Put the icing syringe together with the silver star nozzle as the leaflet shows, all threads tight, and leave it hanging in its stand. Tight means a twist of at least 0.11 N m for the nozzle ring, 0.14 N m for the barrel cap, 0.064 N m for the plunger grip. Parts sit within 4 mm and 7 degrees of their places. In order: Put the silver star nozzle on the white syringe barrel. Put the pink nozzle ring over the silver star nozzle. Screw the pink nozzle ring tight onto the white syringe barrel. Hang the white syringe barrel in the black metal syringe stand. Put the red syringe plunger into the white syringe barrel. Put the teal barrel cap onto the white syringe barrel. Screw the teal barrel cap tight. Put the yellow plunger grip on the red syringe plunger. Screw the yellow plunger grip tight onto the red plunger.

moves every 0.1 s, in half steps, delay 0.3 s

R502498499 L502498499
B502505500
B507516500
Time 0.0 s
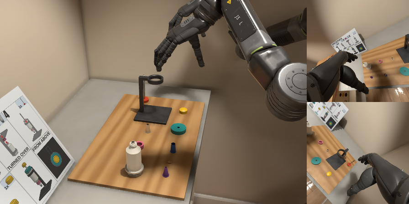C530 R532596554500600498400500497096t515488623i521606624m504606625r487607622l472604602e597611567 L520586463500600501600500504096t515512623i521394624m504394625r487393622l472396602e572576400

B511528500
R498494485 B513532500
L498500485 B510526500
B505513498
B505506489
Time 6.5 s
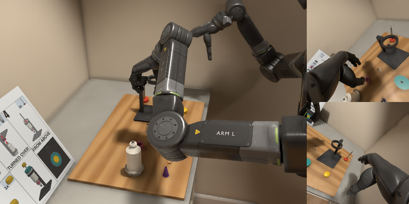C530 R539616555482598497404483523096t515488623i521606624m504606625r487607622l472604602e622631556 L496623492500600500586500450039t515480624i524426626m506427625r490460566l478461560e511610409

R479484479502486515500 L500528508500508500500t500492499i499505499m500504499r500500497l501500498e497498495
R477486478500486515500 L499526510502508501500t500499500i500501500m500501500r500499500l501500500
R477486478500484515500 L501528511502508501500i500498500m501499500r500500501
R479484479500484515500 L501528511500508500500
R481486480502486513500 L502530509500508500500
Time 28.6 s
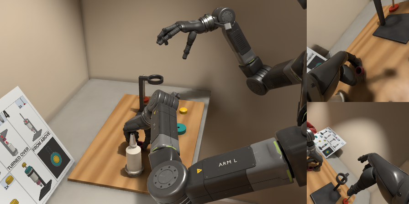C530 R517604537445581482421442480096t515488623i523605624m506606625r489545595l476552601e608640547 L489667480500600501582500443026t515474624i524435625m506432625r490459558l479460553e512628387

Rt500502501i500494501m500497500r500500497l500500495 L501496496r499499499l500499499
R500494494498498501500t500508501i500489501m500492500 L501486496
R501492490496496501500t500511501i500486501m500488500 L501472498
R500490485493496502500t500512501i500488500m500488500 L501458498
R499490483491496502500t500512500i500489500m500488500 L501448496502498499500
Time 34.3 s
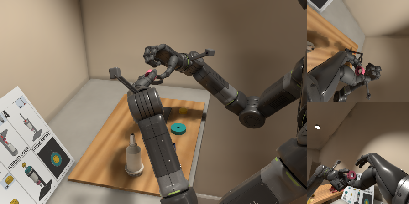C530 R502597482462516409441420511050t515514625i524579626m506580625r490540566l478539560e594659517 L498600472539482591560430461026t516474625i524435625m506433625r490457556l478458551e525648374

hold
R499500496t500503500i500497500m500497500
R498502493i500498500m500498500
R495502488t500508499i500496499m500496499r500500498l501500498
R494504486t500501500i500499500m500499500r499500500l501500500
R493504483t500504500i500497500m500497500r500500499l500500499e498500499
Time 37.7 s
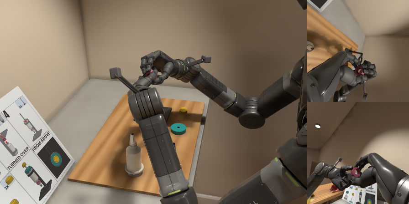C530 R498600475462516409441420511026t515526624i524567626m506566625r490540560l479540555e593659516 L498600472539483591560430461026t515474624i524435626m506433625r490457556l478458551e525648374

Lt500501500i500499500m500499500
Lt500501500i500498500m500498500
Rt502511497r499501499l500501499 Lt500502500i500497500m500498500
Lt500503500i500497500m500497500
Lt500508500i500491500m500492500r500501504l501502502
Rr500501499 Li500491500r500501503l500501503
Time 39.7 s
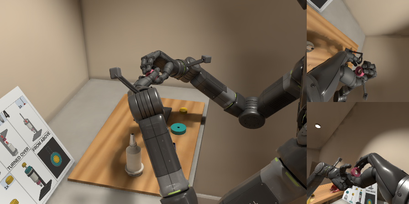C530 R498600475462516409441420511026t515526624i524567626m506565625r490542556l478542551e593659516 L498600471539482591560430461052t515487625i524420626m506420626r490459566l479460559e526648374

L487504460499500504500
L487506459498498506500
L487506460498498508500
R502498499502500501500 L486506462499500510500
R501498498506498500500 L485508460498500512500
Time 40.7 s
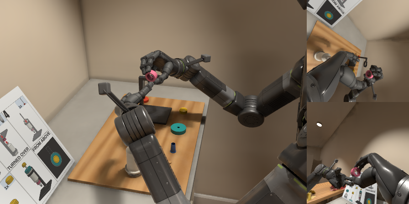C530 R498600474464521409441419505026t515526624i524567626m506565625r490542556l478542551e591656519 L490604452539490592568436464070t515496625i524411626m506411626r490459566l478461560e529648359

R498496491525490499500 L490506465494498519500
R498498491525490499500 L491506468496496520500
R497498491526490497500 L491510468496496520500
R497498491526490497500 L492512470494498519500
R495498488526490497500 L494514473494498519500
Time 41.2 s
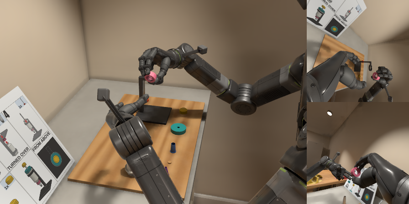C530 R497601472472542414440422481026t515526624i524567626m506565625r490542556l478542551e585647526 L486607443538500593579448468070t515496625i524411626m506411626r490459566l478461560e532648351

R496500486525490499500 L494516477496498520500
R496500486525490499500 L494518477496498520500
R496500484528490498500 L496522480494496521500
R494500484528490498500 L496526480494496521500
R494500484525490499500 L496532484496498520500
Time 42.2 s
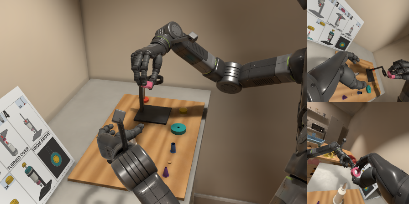C530 R494604466488578439446443438026t515526624i524567626m506565625r490542556l478542551e570626529 L482621431530520593594476475070t515496625i524411626m506411626r490459566l478461560e543652343

R492510479525490499500 L503542503498498514500
R490514476525490499500 L503542505497498511500
R490518476525490499500 L504542507497498511500
R491520474526490497500 L504540507497498511500
R491524474528490498500 L505538510497498511500
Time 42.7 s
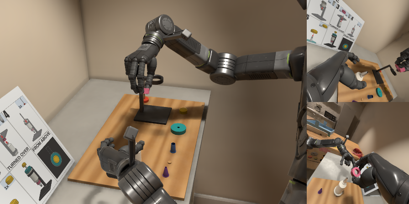C530 R492607461495590457452460422026t515526624i524567626m506565625r490542556l478542551e563616525 L482632431525527593597489477070t515496625i524411626m506411626r490459566l478461560e551657343

R490526472527490500500 L507538512497498511500
R488530471525490499500 L506538514499498510500
R486536469525490499500 L507538519500498508500
R488538471523492499500 L506536521498498506500
R489536474521492500500e485480468 L508528523498500506500
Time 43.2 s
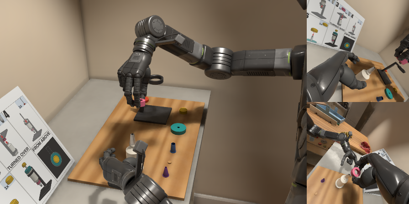C530 R489615455499598480459481411026t515526624i524567626m506565625r490542556l478542551e556609517 L483644433520532593598498479070t515496625i524411626m506411626r490459566l478461560e557661345

R492528479515494500500e489478480 L506518521
R496520484510496501500e493482488 L507512517
R500510494e497490495 L505504510
hold
R502498501500500500500
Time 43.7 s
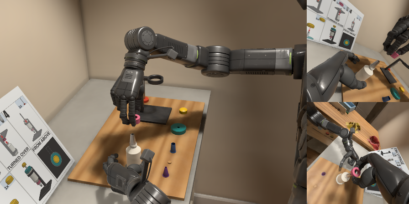C530 R486624449501600497465498406026t515526624i524567626m506565625r490542556l478542551e553604510 L484652438519533592598502479071t515496625i524411626m506411626r490459566l478461560e559664348

hold
hold
R504500501 L503498503t500496500i500503500m500505500
R504502501 L504498507
R501504502 L505500512m500505500
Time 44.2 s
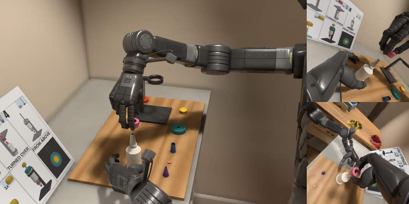C530 R485625448502600499466499406026t515526624i524567626m506565625r490542556l478542551e553603509 L484652439519533592598502480071t515496625i524411626m506411626r490459566l478461560e560664348

R501506502e499494504 L506502514t500497500i500503500
R501508502499500498500e501490504 L506502514t500497500i500503500
R499506502e499492502 L506502514t500501500i500499500m500501500
R499508502e497498497 L506502514t500496500i499501500m500504500r500500499l500499499
R500510500t501511498i498491498m500496499r500501499l500500499 L506506516t500499500i500501500m500501500r500501500
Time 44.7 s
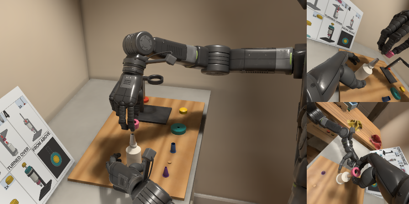C530 R485627448502600499466500406026t515526624i524567626m506565625r490542556l478542551e553602510 L484653441519533592598502479061t515492625i524415626m506416626r490459566l478461560e560665350

R502508501499500498500 L506504516t500497500i500501500m500501500
R502508501 L506504516t500493499i500503499m500502499r500500498l501500499
R501508502 L506502514t500500499i500501500m500499500r500499500l501501501
R501506502 L505502512t500502500i500501500r500500501
R501504502 L505502510t500504500r500500501l500500501
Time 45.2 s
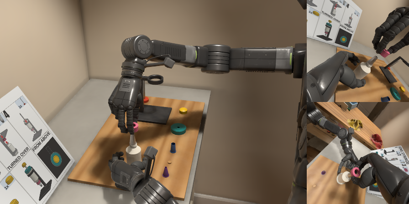C530 R485630448504600498466499406026t515525624i524566626m506565625r490543556l478542551e553603510 L485655445519533592598502479057t515489625i524416626m506418626r490460566l478460559e560666353

Lm500499500
L503498503
R504498501
hold
hold
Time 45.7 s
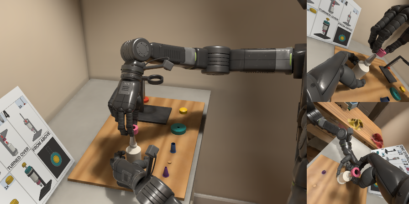C530 R484631448504600498466499406026t515525625i524566626m506565625r490543556l478542551e553604510 L486655447519533592598502480057t515489624i524417626m506417625r490460566l479461560e560667354

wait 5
L502496501t500494500i500505500m500505500
L499494502
Li500505500m500505500
Lt500496500i500505500m500505500
Lt500496500i500506500m500505500
Li500506500m500505500
Lt500501500i500501500m500506500
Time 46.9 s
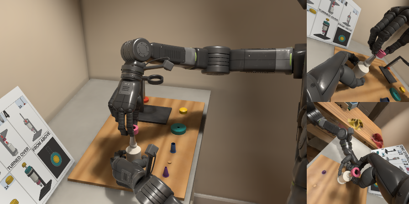C530 R484631449504600498466499406026t515525625i524566626m506565625r490543556l478542551e553604510 L486655447519533592598502480047t515484624i524422626m506422626r490460566l479461560e560666354

Lt500494499i500504499m500503499
Lt501481496i499509498m500507497r500500497l500500498
Lt503469492i498514496m499511495l501500497
Lt503468491i498515496m499513495r500500497
Lt503468491i498517496m499515495r500500497l501499497
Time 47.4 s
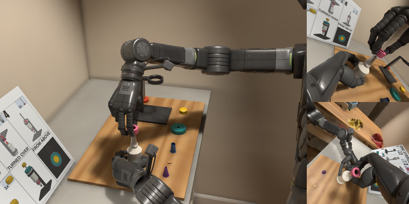C530 R484631449504600498466499406026t515525625i524566626m506565625r490543556l478542551e553604510 L486655447519533592598502480041t515483624i524427625m506427626r490460566l479461560e560666354

Lr500500497
Lr500500497l500500498
Lr500500497l500500498
R502500501
R502502501501500498500 Li499516496m500514496r500499497l500499498
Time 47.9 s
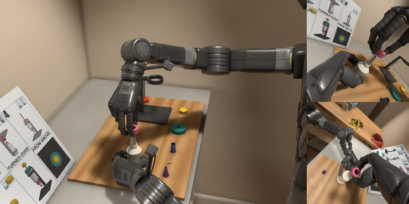C530 R484631449504600498466499406026t515525625i524566626m506565625r490543556l478542551e553604510 L486655447519533592598502480038t515481624i523428625m506428625r490460560l479460555e560666354

R504506501
R504508501
R504510501 Lr500499499l500499498
R502510501502500499500
R502510501
R502510499 Lr499499499
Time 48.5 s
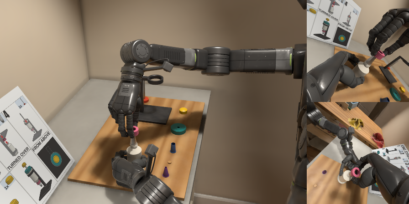C530 R485633448505600498466500406026t515525625i524566626m506565625r490543556l478542551e553605509 L486655447519533592598502480038t515481624i524428625m506428625r490459557l478459552e560666354

R504512499
R504510501 L502498501
R502510501
R502510501
R502510501
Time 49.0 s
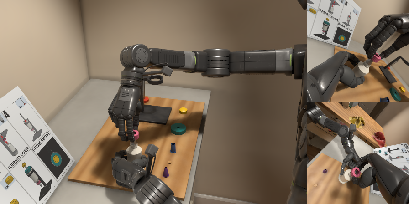C530 R485637448506600499466501406026t515525625i524566626m506565625r490543556l478542551e553606509 L486655447519533592598502480038t515481624i524428625m506428625r490458556l478458551e560666354

R504508501
R504506501
R504504501
hold
hold
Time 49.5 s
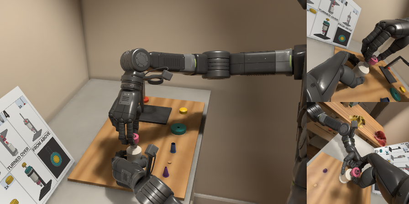C530 R485639448506600499466501406026t515525625i524566626m506565625r490543556l478542551e553608509 L486655447519533592598502480038t515481624i524428625m506428625r490458556l478458551e560666354

hold
R502498501
hold
R502500499
hold
R502502499
hold
R502502501
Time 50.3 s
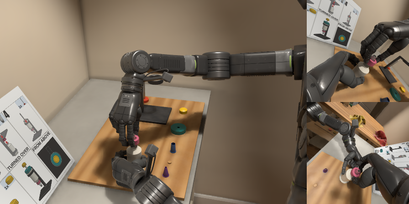C530 R485640448506600499466501406026t515525625i524566626m506565625r490543556l478542551e553609509 L486655447519533592598502480038t515481624i524428625m506428625r490458556l478458551e560666354

R502502501
R502504501
R502504501
hold
R504502501
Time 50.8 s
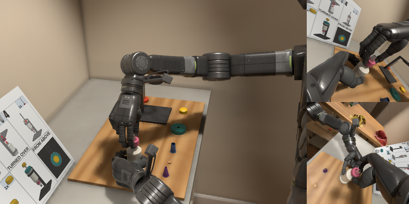C530 R485642448506600499466501406026t515525625i524566626m506565625r490543556l478542551e553609509 L486655447519533592598502480038t515481624i524428625m506428625r490458556l478458551e560666354

hold
hold
hold
R502498501
R501500502
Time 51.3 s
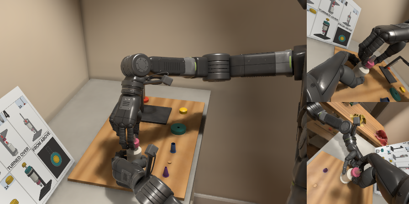C530 R485643448506600499466501406026t515525625i524566626m506565625r490543556l478542551e554610509 L486655447519533592598502480038t515481624i524428625m506428625r490458556l478458551e560666354

hold
R504500501
R504502501t500512497m500497499
hold
Rt500514497i499492498
Rt501516497i499491498m500496499
Rt501516496i499490497
Rm500495499
hold
R502502501500508500500
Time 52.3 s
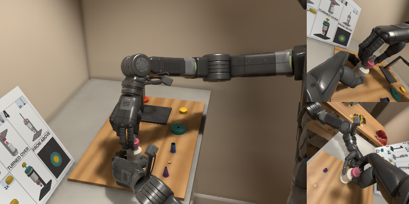C530 R485643448505600499466501406025t515525625i524566626m506565625r490543556l478542551e554610509 L486655447519533592598502480038t515481624i524428625m506428625r490458556l478458551e560666354

R502502501500516500500
R504502501500526500500
R504502501500534500500e509502526
R502502501500538500500
R502502501500538500500t504516496
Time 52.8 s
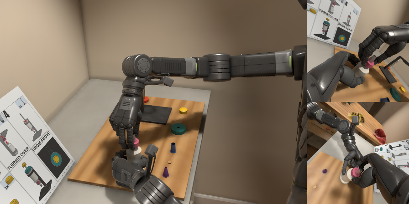C530 R485643448505600499459501409025t514525624i524566626m506564626r490543556l478542551e555611511 L486655447519533592598502480038t515481624i524428625m506428625r490458556l478458551e560666354

R502502501500538500500
R504502501500538500500
R504502501500538500500
R504502501500538500500
R502502501500540500500
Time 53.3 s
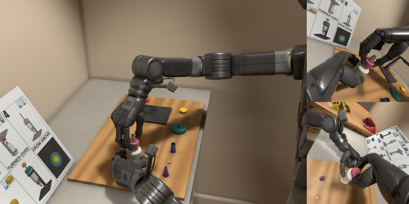C530 R484643448505600497431501427025t514525624i524566625m506564625r490543556l478542551e557611516 L486655447519533592598502480038t515481624i524428625m506428625r490458556l478458551e560666354

R502502501500540500500
R502502501500538500500
R501502502502538501500
R502502501502538501500e495492494
R502502501500538500500
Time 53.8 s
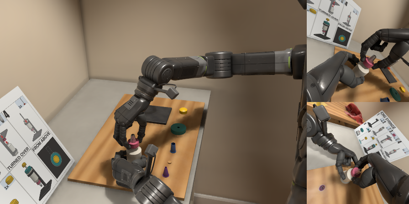C530 R484643448503600496411501455025t515525624i524566625m506564625r490543556l478542551e557611518 L485655447519533592598502480038t515481624i524428625m506428625r490458556l478458551e559666354

R502502501500540500500
R502502501500540500500
R502502501502538501500
R504502501502538501500
R504502501500540500500
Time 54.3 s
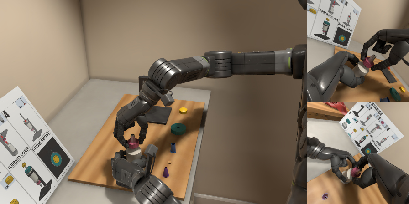C530 R484643449502600495401501487025t515525625i524565625m506564625r490543556l478542551e556610515 L485655447519533592598502480038t515481624i524428625m506428625r490458556l478458551e559666354

R504502501500540500500
R502502501500538500500e489492474
R502502501502538501500t504517496e489480476
R502502501502538501500e488470478
R504502501500540500500e487466475
